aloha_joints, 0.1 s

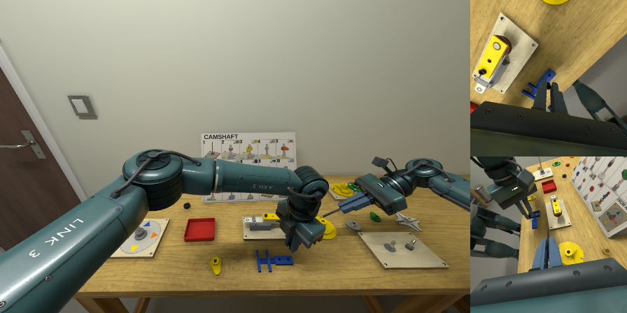R joints 59 70 -56 79 -46 86 -84, 460 -330 964, -1 82 -58, 100 0 -1, 4. L joints 96 -15 -101 71 -81 80 20, 392 -161 897, 0 1 -100, -90 -44 0, 9. Torso joints 355. Base. Camera 121 -1 1312, 89 -1 -46, -1 -100 0
[1.668, -0.258, -1.768, 1.241, -1.410, 1.398, 0.358, 0.08, 1.025, 1.216, -0.977, 1.386, -0.811, 1.509, -1.470, 0.04, 0.355, 0.000, 0.000, 0.000]

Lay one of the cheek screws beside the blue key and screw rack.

[1.652, -0.255, -1.772, 1.250, -1.425, 1.383, 0.244, 0.06, 1.025, 1.216, -0.977, 1.386, -0.810, 1.510, -1.470, 0.00, 0.355, 0.000, 0.000, 0.000]
